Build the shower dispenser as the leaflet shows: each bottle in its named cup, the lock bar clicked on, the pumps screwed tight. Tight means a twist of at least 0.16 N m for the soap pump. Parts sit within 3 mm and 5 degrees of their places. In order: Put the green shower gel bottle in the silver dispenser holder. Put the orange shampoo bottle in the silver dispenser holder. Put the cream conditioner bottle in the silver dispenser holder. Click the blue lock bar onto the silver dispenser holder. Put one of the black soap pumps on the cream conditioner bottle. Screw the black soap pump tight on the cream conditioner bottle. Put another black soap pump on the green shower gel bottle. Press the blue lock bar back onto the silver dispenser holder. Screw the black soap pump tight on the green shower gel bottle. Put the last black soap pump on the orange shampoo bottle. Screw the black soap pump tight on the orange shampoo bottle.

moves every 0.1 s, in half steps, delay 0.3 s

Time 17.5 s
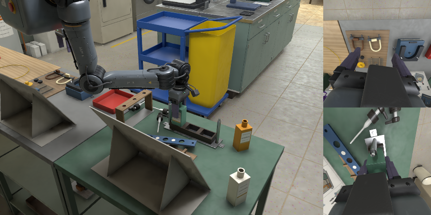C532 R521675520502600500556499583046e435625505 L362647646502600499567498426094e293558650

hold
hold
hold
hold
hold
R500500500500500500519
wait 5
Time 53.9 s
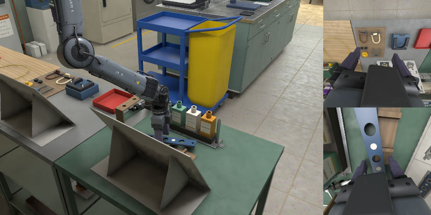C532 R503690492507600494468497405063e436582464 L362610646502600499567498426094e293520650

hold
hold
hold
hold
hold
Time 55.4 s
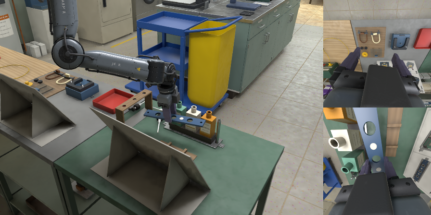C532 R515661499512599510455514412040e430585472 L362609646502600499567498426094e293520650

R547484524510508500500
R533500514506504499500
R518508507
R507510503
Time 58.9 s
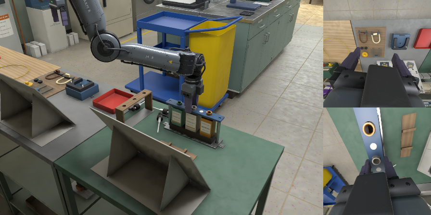C532 R533663508499600500444499417040e456583484 L362610646502600499567498426094e293520650

R500500500
hold
hold
hold
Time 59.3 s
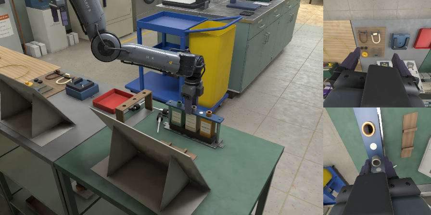C532 R533664509499600501444500417040e456583484 L362610646502600499567498426094e293520650

hold
hold
R502498500500500500516
hold
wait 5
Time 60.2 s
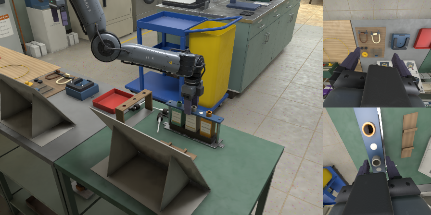C532 R533664508499600501444500417055e456583484 L362609646502600499567498426094e293520650

hold
R500486500
R500468502498498500500
R497442517498492500500
R488426533498480502487
R471444556494452503500
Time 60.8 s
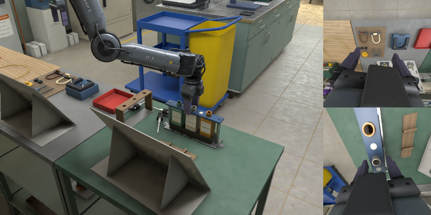C532 R533663508499600501444500417056e456584484 L362610646502600499567498426094e293520650

R456472573491422504500
R446496575489408506500
R444510571491406508500
R441524567492406510500e498500502
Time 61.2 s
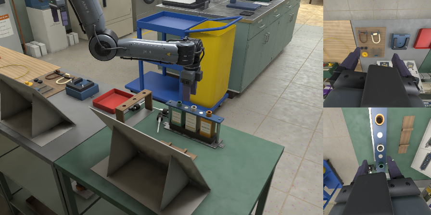C532 R530649516498600498461498408056e452585494 L362610646502600499567498426094e293520650

R440536562490406512500e503500493
R438548552490406514500e518494485
R440556541492406514500e537488481
R445568522493408516500
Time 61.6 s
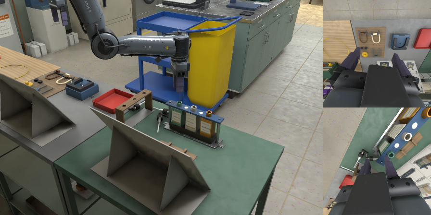C532 R518652534498599488541489409043e452585496 L362609646502600499567498426094e293520650

R454574502491412518500
R465568488493430518500
R480556479496450513500
R490542477499470508500
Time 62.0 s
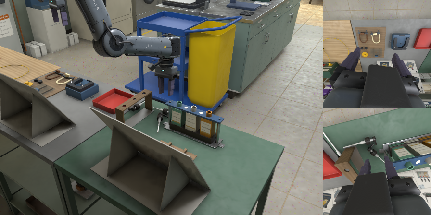C532 R505666542499598479591492460043e462582491 L362610646502600499567498426094e293520650

R495528481501488504500
R498518488500496500500
R501512492500498500500
R501506496
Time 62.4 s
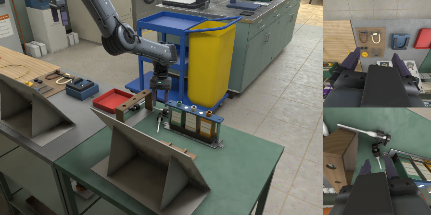C532 R501677539499597475600499492043e467580490 L362610646502600499567498426094e293520650

R499504496
hold
hold
hold
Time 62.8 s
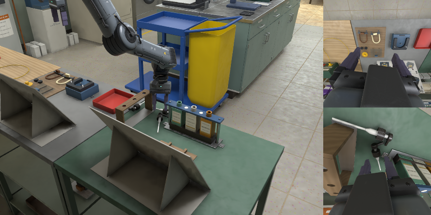C532 R501680537499597475600500494043e467579489 L362610646502600499567498426094e293520650

hold
hold
R500512500
R500526500
R498538502
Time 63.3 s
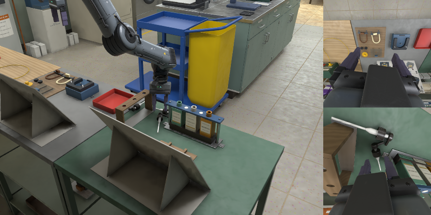C532 R501680537499597475600500494043e467579489 L362610646502600499567498426094e293520650

R500544502500498500500
R502540500
R504532497500500500460
R500524498500500500460
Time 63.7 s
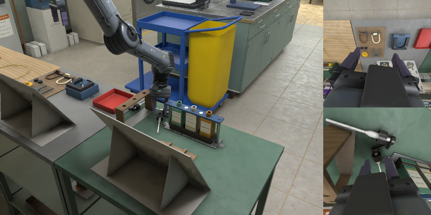C532 R501688537498597475600500494043e468579493 L362610646502600499567498426094e293520650

R498516500502500498460
R500508500
R500502498500500500460
R502500500
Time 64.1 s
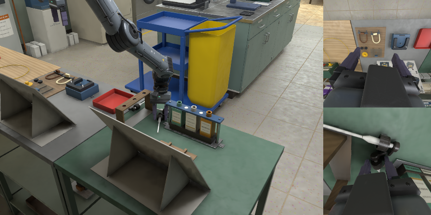C532 R501693537499597475600500494040e469579497 L362609646502600499567498426094e293520650

hold
hold
hold
hold
R500486500
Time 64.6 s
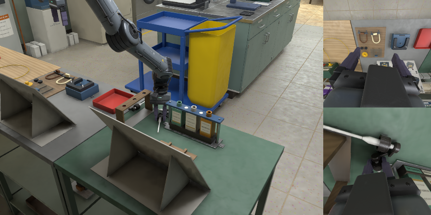C532 R501694537499597476600500494029e469579497 L362610646502600499567498426094e293520650

R500470502
R500456500
R498444500502500500500
R498424498511502496500
R499408496523504494500
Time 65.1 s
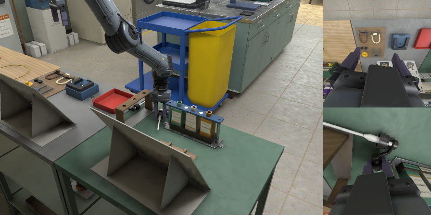C532 R501688537499597476600499494029e468579493 L362610646502600499567498426094e293520650

R504398489537506489500
R510392488546508486500
R516388485554508484500
R522384486558508484500
